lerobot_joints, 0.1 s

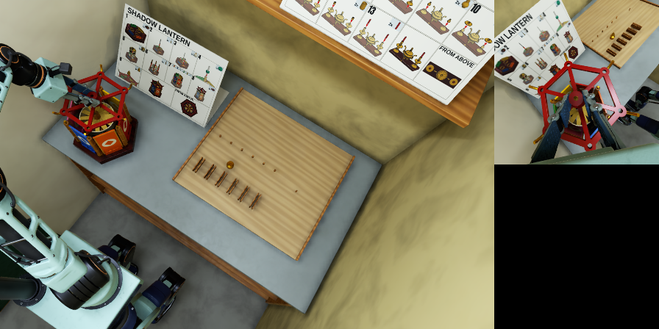R joints -77 27 -32 90 -18 63 89, 450 332 291, 42 -28 -86, -54 -84 1, 28. Torso joints 376. Base. Camera 156 -275 1321, 34 9 -93, 53 -84 12
{"j1.pos": -77.0, "j2.pos": 26.9, "j3.pos": -32.0, "j4.pos": 90.3, "j5.pos": -18.0, "j6.pos": 63.3, "j7.pos": 89.0, "grip.pos": 20, "t1.pos": 376.2, "forward.pos": 0.0, "left.pos": 0.0, "turn_left.pos": 0.0}

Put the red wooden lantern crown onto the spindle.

{"j1.pos": -78.0, "j2.pos": 28.9, "j3.pos": -31.0, "j4.pos": 89.5, "j5.pos": -17.3, "j6.pos": 63.1, "j7.pos": 90.9, "grip.pos": 0, "t1.pos": 376.1, "forward.pos": 0.0, "left.pos": -0.1, "turn_left.pos": 0.0}
